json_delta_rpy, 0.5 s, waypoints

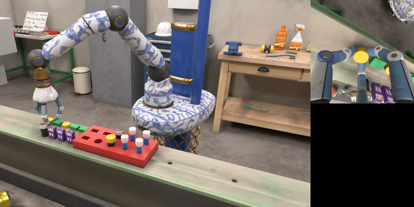R 533 -205 14, -1 0 -100, -23 97 1, 25, tips 0 -23 146, 16 9 145, -18 9 145. Base. Camera 1004 664 492, -74 -54 -40, -59 80 2

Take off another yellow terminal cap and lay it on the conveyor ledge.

{"arm": {"position": {"x": -0.2, "y": 0.4, "z": 0.1}, "rotation": {"roll": 0.1, "pitch": -0.3, "yaw": -0.1}, "grip": 0.19, "thumb": {"thumb_x": 0.0, "thumb_y": -1.0, "thumb_z": 0.0}, "index": {"index_x": 1.4, "index_y": 0.7, "index_z": 0.3}, "middle": {"middle_x": -1.4, "middle_y": 0.8, "middle_z": 0.2}}, "base": {"forward": 0.0, "left": 0.1, "turn_left": 0.0}}
